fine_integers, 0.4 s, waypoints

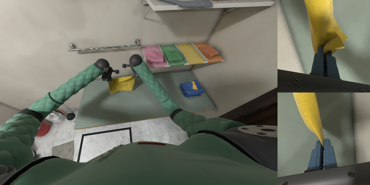R 730 -67 1024, 35 1 -94, 94 0 35, 4. L 730 151 1001, 29 -1 -96, -88 38 -27, 3. Base. Head -9 54. Camera 136 -9 1603, 57 -9 -82, -15 -99 0
72953,-6664,102366,20299,20378,3725,415,72997,15133,100111,-16075,24028,-2478,289,0,0,0,-1506,9494

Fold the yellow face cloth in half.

69116,-6701,97895,20392,20339,3555,194,69504,15265,95522,-17452,22928,-2813,63,-10,-3,0,-1516,9474
